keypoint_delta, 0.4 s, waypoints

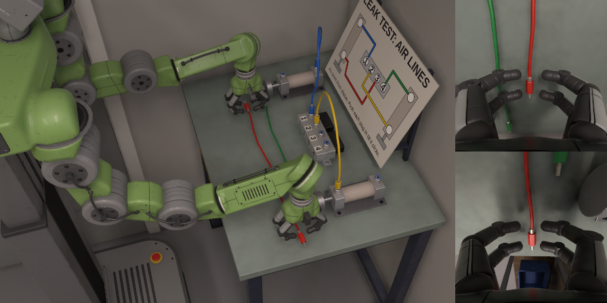R 106 1296 782, 0 100 0, 95 0 30, 28, tips 19 -22 131, 18 22 131, -18 22 130, -18 -22 131. L -20 1295 1236, 0 100 0, -98 0 -21, 28, tips 19 22 130, 18 -22 130, -18 -22 131, -18 22 131. Base. Camera 1316, -5 77 63, 100 6 0

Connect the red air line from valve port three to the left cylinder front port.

R501524500496500499504500501i500500500m500500500r500499500 L500525499496500499505500501i500500500m500500500r500500500 B500500500
